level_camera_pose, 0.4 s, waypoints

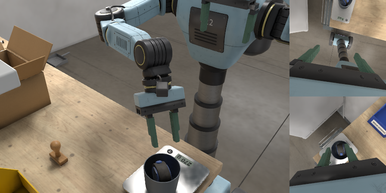R 50 454 468, 15 88 -44, -94 0 -33, 45. L 207 259 664, 0 100 0, -75 0 66, 110. Camera 651, 0 57 82, 100 0 0
R513613367515588456406500467045 L552565416500600500425500566110

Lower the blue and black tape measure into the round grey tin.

done
